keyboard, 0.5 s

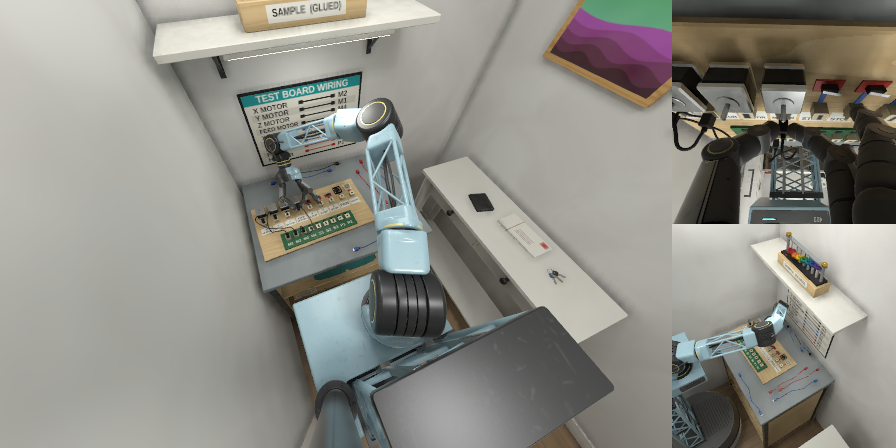R -180 832 637, 23 80 -55, 93 -2 37, 8, tips 0 -18 175, 30 95 177, 0 14 177, -30 94 177. Base. Camera 900, 0 84 54, 100 0 0

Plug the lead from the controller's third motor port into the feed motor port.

> f1 x8 thumb 0 -1 0 middle 0 4 1
